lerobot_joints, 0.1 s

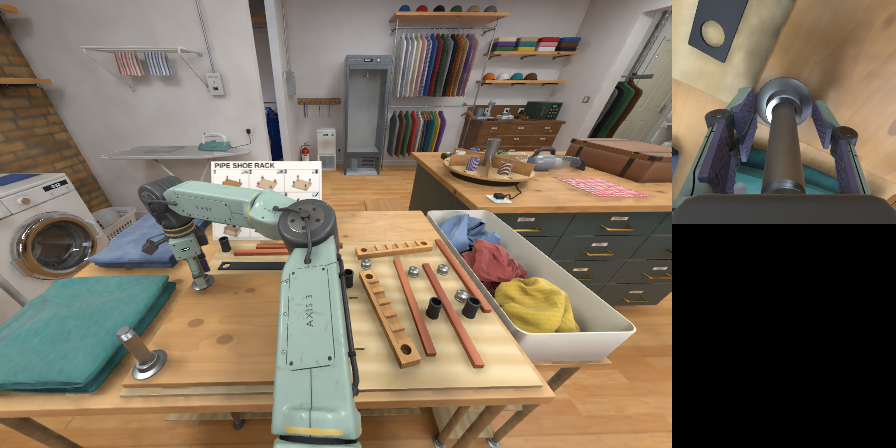R joints 20 109 -95 76 -70 90 -47, 792 189 61, 0 0 -100, -98 -20 0, 54. Torso joints 618. Base. Camera 241 -28 510, 81 -26 -52, -31 -95 0
{"j1.pos": 20.5, "j2.pos": 109.4, "j3.pos": -94.8, "j4.pos": 76.1, "j5.pos": -70.2, "j6.pos": 90.2, "j7.pos": -46.9, "grip.pos": 45, "t1.pos": 617.8, "forward.pos": 0.0, "left.pos": 0.0, "turn_left.pos": 0.0}

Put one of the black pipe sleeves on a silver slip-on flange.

{"j1.pos": 20.3, "j2.pos": 110.1, "j3.pos": -94.2, "j4.pos": 75.4, "j5.pos": -69.6, "j6.pos": 91.1, "j7.pos": -47.1, "grip.pos": 45, "t1.pos": 617.9, "forward.pos": 0.0, "left.pos": 0.0, "turn_left.pos": 0.0}
